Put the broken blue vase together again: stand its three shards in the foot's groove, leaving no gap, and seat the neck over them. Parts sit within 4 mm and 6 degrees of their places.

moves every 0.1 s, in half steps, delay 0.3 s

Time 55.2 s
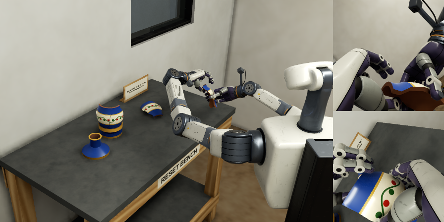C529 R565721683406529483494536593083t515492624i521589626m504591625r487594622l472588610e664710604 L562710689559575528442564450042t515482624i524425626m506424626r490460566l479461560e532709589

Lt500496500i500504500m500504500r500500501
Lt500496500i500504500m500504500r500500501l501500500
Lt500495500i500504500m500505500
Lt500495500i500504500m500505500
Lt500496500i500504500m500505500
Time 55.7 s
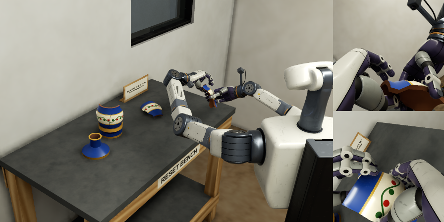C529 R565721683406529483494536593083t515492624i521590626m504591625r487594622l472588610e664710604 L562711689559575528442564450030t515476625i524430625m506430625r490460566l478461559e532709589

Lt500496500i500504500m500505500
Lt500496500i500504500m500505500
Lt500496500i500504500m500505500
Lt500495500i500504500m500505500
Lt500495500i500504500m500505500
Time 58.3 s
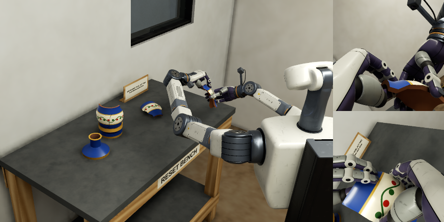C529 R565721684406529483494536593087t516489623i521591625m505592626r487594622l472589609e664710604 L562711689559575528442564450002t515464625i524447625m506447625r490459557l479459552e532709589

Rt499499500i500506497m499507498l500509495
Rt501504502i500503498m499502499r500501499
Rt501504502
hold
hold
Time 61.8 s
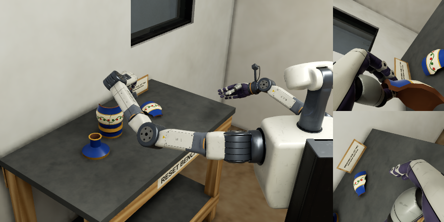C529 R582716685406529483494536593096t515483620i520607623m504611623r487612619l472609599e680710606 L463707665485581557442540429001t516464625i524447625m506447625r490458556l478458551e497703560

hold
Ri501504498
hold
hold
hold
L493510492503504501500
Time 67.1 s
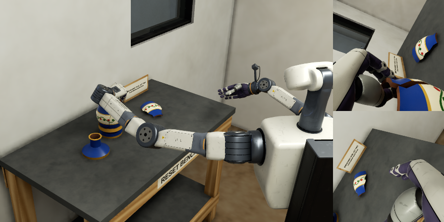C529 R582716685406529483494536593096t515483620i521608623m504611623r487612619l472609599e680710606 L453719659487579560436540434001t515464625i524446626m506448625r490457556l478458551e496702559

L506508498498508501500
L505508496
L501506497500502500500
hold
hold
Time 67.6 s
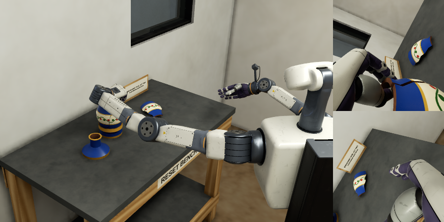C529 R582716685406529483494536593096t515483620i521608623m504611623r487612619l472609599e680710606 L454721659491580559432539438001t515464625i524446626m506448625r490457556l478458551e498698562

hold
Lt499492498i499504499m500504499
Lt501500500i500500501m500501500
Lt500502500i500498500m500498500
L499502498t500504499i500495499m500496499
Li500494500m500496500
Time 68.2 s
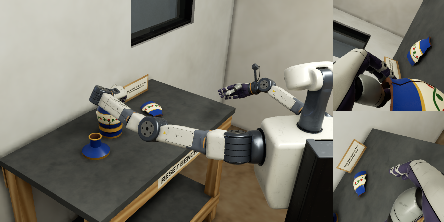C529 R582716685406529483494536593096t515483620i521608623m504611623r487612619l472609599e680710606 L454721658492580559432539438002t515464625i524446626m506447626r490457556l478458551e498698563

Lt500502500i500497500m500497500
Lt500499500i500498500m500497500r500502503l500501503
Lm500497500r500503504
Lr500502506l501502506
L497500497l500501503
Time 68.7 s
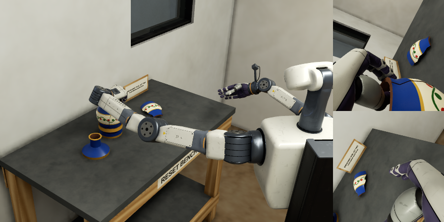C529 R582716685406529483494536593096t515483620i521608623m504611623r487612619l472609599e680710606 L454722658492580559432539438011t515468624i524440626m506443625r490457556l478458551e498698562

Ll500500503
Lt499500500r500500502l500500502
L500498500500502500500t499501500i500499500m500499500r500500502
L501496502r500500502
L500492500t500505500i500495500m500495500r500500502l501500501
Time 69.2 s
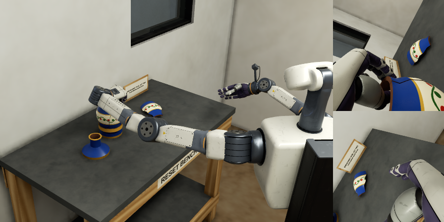C529 R582716685406529483494536593096t515483620i521608623m504611623r487612619l472609599e680710606 L454722658492580559432539438011t516467624i524440626m506440625r490460563l478460557e498698562

L499486498
L497474497t500505500i500496500m500495500
L497462499i500498500l500501501
L499446498t500501500
L501430497
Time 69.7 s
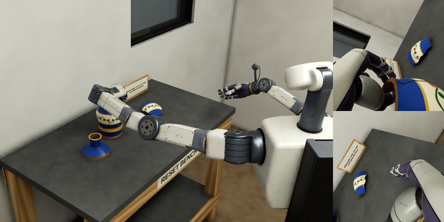C529 R582716685406529483494536593096t515483620i521608623m504611623r487612619l472609599e680710606 L454719658492580559431539439020t515471624i524435626m506435625r490460566l479460559e498696563

L505430496
L509444494
L509468496
L504486499
Ri500504498
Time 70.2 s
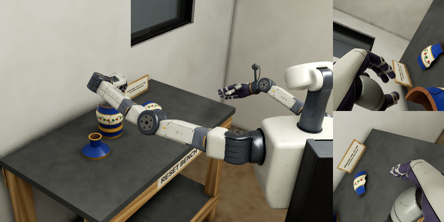C529 R582716685406529483494536593096t515483620i521608623m504611623r487612619l472609599e680710606 L454705657492580559431539439024t515473624i524434626m506433625r490460566l478461560e497690563

hold
hold
B502498500
B509493500
B518486499
B527477498
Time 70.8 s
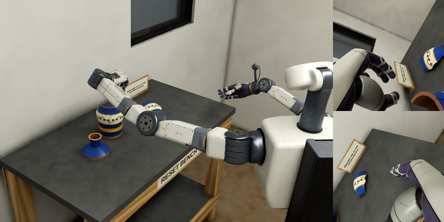C529 R582716685406529483494536593096t515483620i521608623m504611623r487612619l472609599e680710606 L455702657492580559431539439024t515473624i524434626m506433625r490460566l478461560e496691562

B535471497
L507498506 B542466497
B545463497
B548461497
B548461496
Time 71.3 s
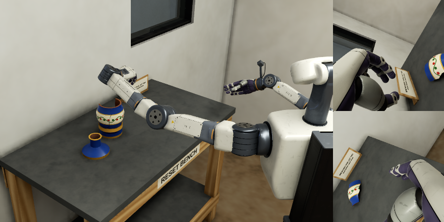C529 R593716700406529484495536593096t515483620i521608623m504611623r487612619l472609599e689710618 L466702672493580560431539439024t515473624i524434626m506433625r490460566l478461560e505691575

B548461496
B545464497
B540469498
B534474498
B525480498
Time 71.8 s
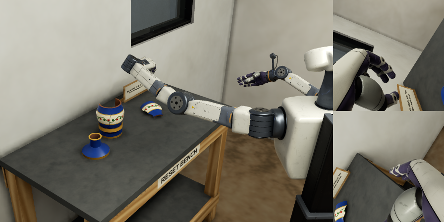C529 R616716728405529485496537593096t515483620i521608623m504611623r487612619l472609599e710710645 L488702703493580559430539440024t515473624i524434626m506433625r490460566l478461560e526690604

B517486498
B508494499
hold
hold
hold
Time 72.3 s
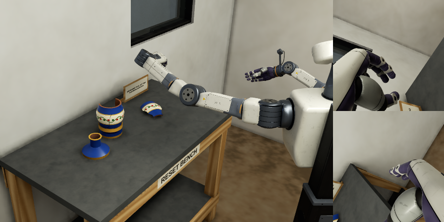C529 R628716744405528486497537593096t515483620i521608623m504611623r487612619l472609599e723710662 L500702720494580559429538440024t515473624i524434626m506433625r490460566l478461560e538691623

hold
hold
hold
hold
hold
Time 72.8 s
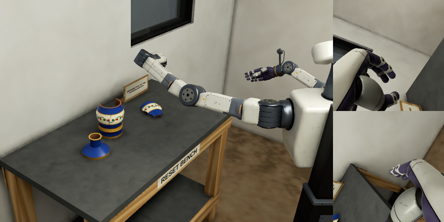C529 R627716744405529486497536593096t515483620i521608623m504611623r487612619l472609599e723710662 L500701719494580559430539441024t515473624i524434626m506433625r490460566l478461560e538690623

L500500500
hold
hold
Lt500505501i500493500m500498500r500500501
Lt500523502i501473499m500483501r500500509l501501504
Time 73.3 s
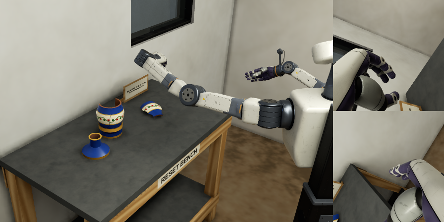C529 R628716744405529486497536593096t515483620i521608623m504611623r487612619l472609599e723710662 L500702719494580559430539441024t515473624i524434626m506433625r490460566l478461560e539690623

Lt500544495i499457493m500466497r498482537l500497524
Lt498552486i498447483m499451489r495443547l495467544
Lt498540482i497463484m498457486r497417528l491426529
Lt498522485i498479487m498474488r500434505l491419498
Lt502508493m499485491l494450483
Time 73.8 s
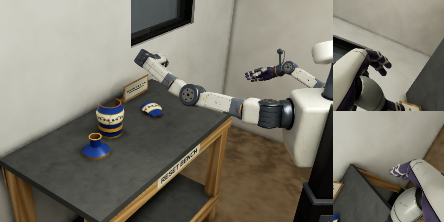C529 R628716744405529486497536593096t515483620i521608623m504611623r487612619l472609599e723710662 L500702719494580559430539441084t515504624i524400623m506409625r489454592l479462575e539690624

Lt502504496r501485492l499481484
Lt502502498m500496497r500491495l500494494
Ll501496496
Rt500501501i501502499m501499501r500485503l500496502
Rt500503502i502499500m501497501r501454495l502472508
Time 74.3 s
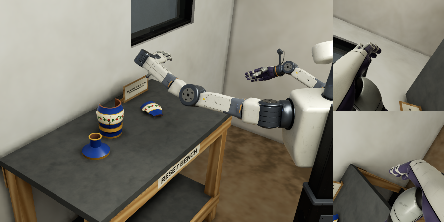C529 R628716744405529486497536593096t515483620i521608623m504611623r487612619l472609599e723710662 L500702719494580560430539441096t515536607i521370607m504370609r487373607l469378586e539690624

Rt500504502i503498501m502496502r502434468l506439493
Rt500504502m502496502r503447451l507437465
Rr502476458l505462454
Rr501495480l501491468
hold
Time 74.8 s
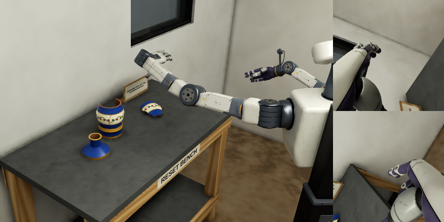C529 R628716744405529486497536593096t515486622i523604625m506608624r488551601l476561602e723710662 L500702719494580559430539441096t515536606i521370607m504370608r487370605l469375583e539690624

Rr500501495l500501497 Lt500497503i500504503m500504503r500504503l501503504
L505516496496502506500t500490509i500512510m500512510r500512510l502510511
Rr500500498 L510538487490506513500t500488510m500512510l502510511
Rr500500499 L506568476487510520500t500490508i500510508m500507506r500507506l501505505
L497590467484512524500t500494504m500505503r500504503l501503503
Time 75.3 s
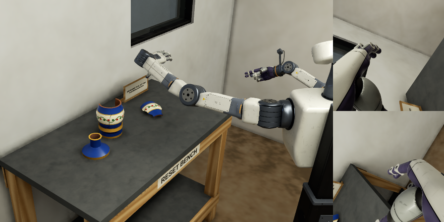C529 R628716744405529486497536593096t515488623i524606624m507606625r490540568l478539560e723710662 L500702719494580559429538441096t515535608i521372608m504372610r487372606l470377586e539690624

L484602459484512524500t500502498i500502500m500501500
L473602459484512524500t500506495i500501500m500502501
L472592464485512521500t500501499
L482580471484510519500t500497502i500500501
L491560482490506513500t500497502
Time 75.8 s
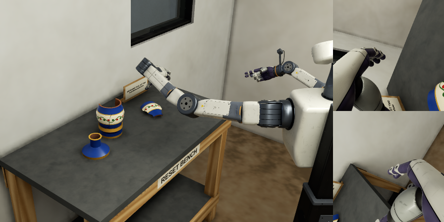C529 R628716744405529486497536593096t515488623i524606624m507606625r490540566l478539560e723710662 L498722711483585550419517444096t515525616i521384617m504383619r487383616l472386595e536700617

L496544489494504507500t500497501i500499499
L498526494497502503500t500500499i500501500
Lt500499501
Lt502500501
hold
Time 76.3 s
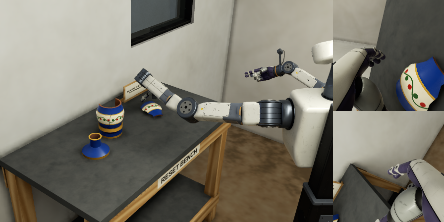C529 R628716744405529486497536593096t515488623i524606624m507606625r490540566l478539560e723710662 L494739705476587543414502448096t515523617i521384618m504384619r487383616l472386595e536705615

Lt499499500
hold
hold
L501500502
hold
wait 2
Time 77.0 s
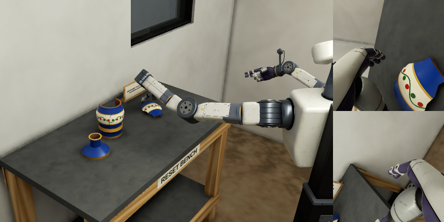C529 R628716744405529486497536593096t515488623i524606624m507606625r490540566l478539560e723710662 L494739705475587543414501449096t515522617i521385618m504384619r487383616l472386595e536705615

L504524499
L507548495
L507560495
L504554499
L502544499
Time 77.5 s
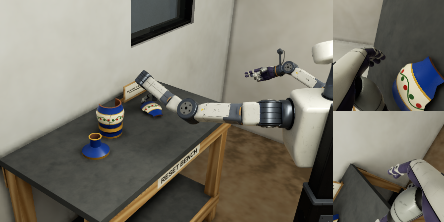C529 R628716744405529486497536593096t515488623i524606624m507606625r490540566l478539560e723710662 L495742705475587543414501448096t515522617i521385618m504384619r487383616l472386595e537706615

L502536499
L502526499
L503518501
L501512502
hold
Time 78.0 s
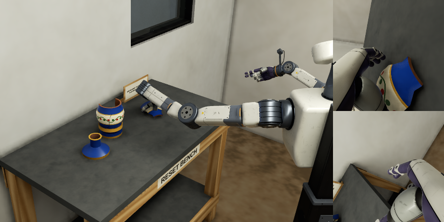C529 R628716744405529486497536593096t515488623i524606624m507606625r490540566l478539560e723710662 L496754705475587543414501449096t515522617i521385618m504384619r487383616l472386595e538711614

L501502502
hold
Lt500496503i500503502m500505503r500506503l500505504
hold
Li500503502m500505503r500505503
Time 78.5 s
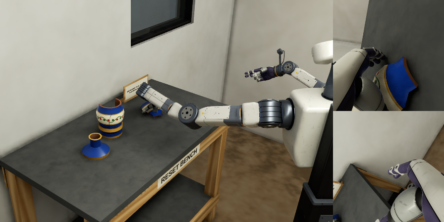C529 R628716744405529486497536593096t515488623i524606624m507606625r490540566l478539560e723710662 L496756705475587543414501448096t515522617i521385618m504384619r487383616l472386595e539712615

Lt501496502i500503502m500505503r500504503l500508505
Lt501494503i500503502m500504503r500504502
Li500503502m500505502r500505502
Lt500495502i500504503m500505501r500505501l500501501
Lt500495502i500504503m500505501r500504501
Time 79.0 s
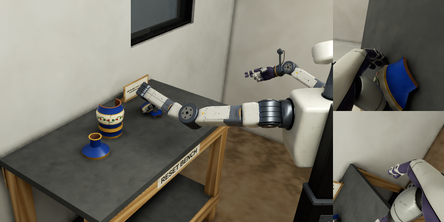C529 R628716744405529486497536593096t515488623i524606624m507606625r490540566l478539560e723710662 L496756705475587543414501448096t515517621i521389621m504391624r487390620l472395602e539712615

Li500506502m500506500r500506500
Lt500496501i500506502r500505500l500502501
Lt500495501i500506501m500504500r500505500l500503502
Lt500499500i501500500m499500500r500503500l500504502
Lt500493502i501502501m500502500
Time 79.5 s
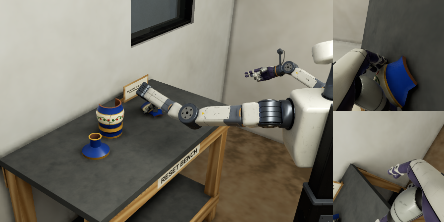C529 R628716744405529486497536593096t515488623i524606624m507606625r490540566l478539560e723710662 L496756705475587543414501449096t515510624i520396625m504398625r488398621l472397603e539712615

L498502501t500486503i501505501m500504500
Lt500483503i501507502m500505500
L499500503t499483503i500511502m500509500r500503500l500501500
L499498503i500512502m500512500r500504500
L499494503
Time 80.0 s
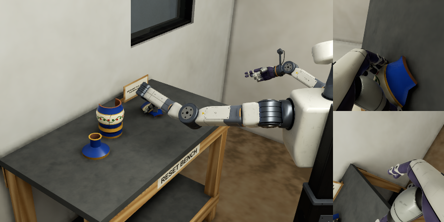C529 R628716744405529486497536593096t515488623i524606624m507606625r490540566l478539560e723710662 L496756705475587544414502448093t516507625i520398625m504398625r488402621l472404606e539712615

L500490500i500508501r501504501
L500484500t499484503i500505501m501509501l499497499
L501478502
L501472502
L501474502t498483503i499504501r501502500
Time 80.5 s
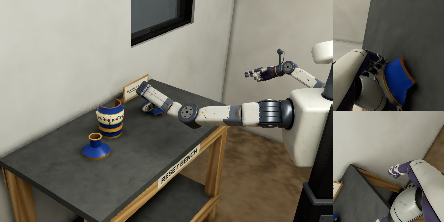C529 R627716744405529486497536593096t515488623i524606624m507606625r490540566l478539560e723710662 L496754706475587543414501449089t516507625i521404626m504400625r487404622l473408608e539711615

hold
hold
hold
R500508496497502503500t500505501i500495501m500494500 L503488501
R501514493491504506500t500512501i500488501m500488500 L507474501
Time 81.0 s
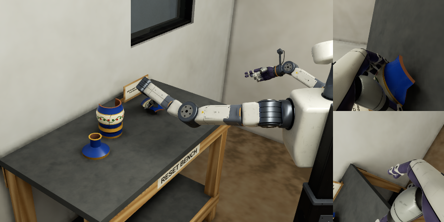C529 R628716744405529486497536593096t515488623i524606624m507606625r490540566l478539560e723710662 L496750706475587543414501449090t516506625i521402626m505400625r487403622l472405607e538710615

R508520488487504510500t500512501i500487501m500488500 L523460504e487496479
R514518486484506513500t500513500i500489500m500488500 L539452506499500498500
R521512483484506513500t500512500i500489500m500488500 L553450509492502486500
R524504486486506512500t500513500i500490500m500488500 L558452511485502474500
R528498489487506510500t500512500i500489500m500488500 L564456515480504467500
R531494492487504510500t500503500i500500499m500499500 L567462516479504463500t497484502m500510500
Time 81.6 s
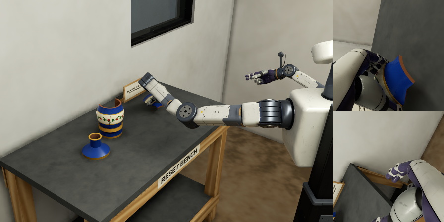C529 R629719742403522487497544590076t515501624i524591626m507593625r490540566l478539560e726714661 L500743707475587543414501448090t516506625i521402626m505400625r487403622l472405607e536709611

R534486493489504509500t501508499i500497499m500497499r500500498l501500498 L573462516479502463500
R537484491489504509500t500499500m500499500r500500499l501500499 L578458516479502463500
R540480492489504509500t500506499i500494500m500494499r500500499l500500499 L585458518478504466500
R543480495489504511500t500500501i500497500m500497500r500500501l500500501 L588462521478504466500t499486502
R545476495487504512500t500505500 L595466522480502465500
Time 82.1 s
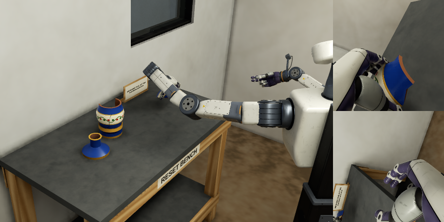C529 R636718739401511490497554584051t515515624i524581625m507581625r490540566l479539560e733717658 L517732710501596529416517449089t515505625i521402626m505400625r487403622l472405607e540703622

R546476492487504510500t500499500 L599468521480502465500
R549472493489504509500t500499500 L605466520479504463500
R552470494489504509500 L608464521479504463500t500486503r501503500
R552470494489504509500 L610462522480502465500
R552470494489504509500 L608466523480502467500
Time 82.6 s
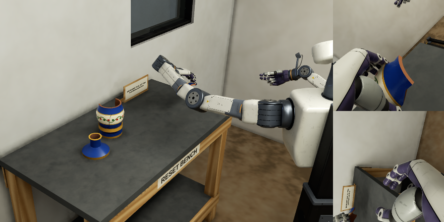C529 R647712738400502493496562578042t515520624i524576625m507576625r490540566l479539560e743718656 L542723714531594510422532446089t514505625i521402626m505400625r487404622l472405607e547701632

R550468495489504509500 L608468523480502467500e536520524
R547468498489504509500 L610468522480504467500e539520521
R545468499490504508500 L610464521480504467500
R542470498490504508500 L607464519482502466500
R540468499489504509500 L607464524482502466500
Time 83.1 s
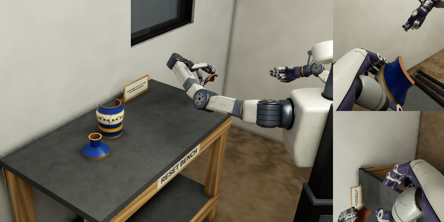C529 R660704736400494497494570572044t515518624i524576625m507576625r490540566l479539560e752717653 L570714719558581493432544441090t515507625i521403626m505400625r487404621l472405607e557705640

R539470500489504509500 L607464526480502467500
R541470501489504509500 L607464526480502467500
R541468501490504508500 L608464523480502467500
R540468499489504509500 L608462521480502467500t500484503i499503501r501503501
R538470498489504509500 L604460523480502467500
